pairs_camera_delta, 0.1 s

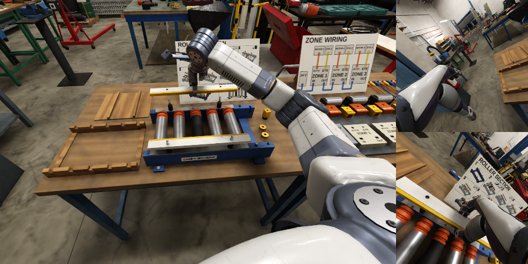R -15 -172 679, 0 69 72, -12 -72 69, 32, tips 15 23 124, 24 70 125, 6 70 125, -10 43 56, -22 42 51. L -530 54 184, -19 35 92, 41 88 -25, 96, tips 15 12 123, 21 -106 124, 4 -106 125, -13 -107 122, -28 -104 102. Base. Camera 555, 0 -69 -72

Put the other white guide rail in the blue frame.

R: position x=+0 y=+1 z=+1 grip=-15 thumb thumb_x=+2 thumb_y=+22 thumb_z=-6 index index_x=-1 index_y=-12 index_z=-3 middle middle_x=-1 middle_y=-10 middle_z=-4 ring ring_x=+0 ring_y=+0 ring_z=+0 little little_x=+0 little_y=+0 little_z=+0 | L: position x=+0 y=+0 z=+0 | base forward=+0 left=+0 turn_left=+0.0
